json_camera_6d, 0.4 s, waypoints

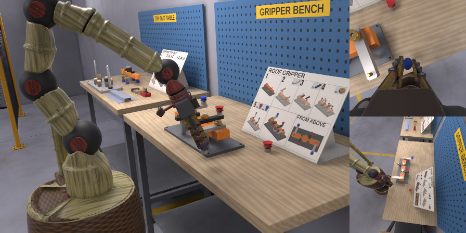R 96 92 1178, 44 85 29, 8 29 -95, 25. Base. Camera 521, -8 -95 -29
{"arm": {"position": [0.096, 0.092, 1.178], "rotation": [0.895, -0.443, -0.055, 0.084, 0.287, -0.954], "gripper": 0.025}, "base": [0.000, 0.000, 0.000]}

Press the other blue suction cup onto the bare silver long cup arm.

{"arm": {"position": [0.096, 0.084, 1.175], "rotation": [0.895, -0.443, -0.055, 0.084, 0.287, -0.954], "gripper": 0.021}, "base": [0.000, 0.000, 0.000]}
